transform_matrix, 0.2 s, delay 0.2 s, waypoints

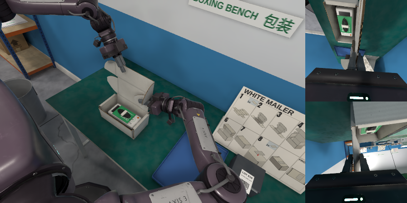R 541 52 153, -12 92 -38, -99 -12 4, 18. L 536 173 267, 4 -57 -82, 99 11 -3, 2. Base. Camera 137 -300 732, 55 40 -74, 66 -74 9
right matrix: 0.009 -0.992 -0.124 0.541 -0.379 -0.118 0.918 0.052 -0.925 0.039 -0.377 0.153; gripper: 0.018
left matrix: -0.113 0.993 0.037 0.536 0.811 0.114 -0.573 0.173 -0.574 -0.035 -0.818 0.267; gripper: 0.002
base: 0.000 0.000 0.000

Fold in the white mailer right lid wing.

right matrix: 0.007 -0.994 -0.110 0.542 -0.380 -0.104 0.919 0.052 -0.925 0.036 -0.378 0.154; gripper: 0.052
left matrix: -0.116 0.993 0.026 0.537 0.813 0.110 -0.572 0.173 -0.571 -0.045 -0.820 0.267
base: 0.000 0.000 0.001
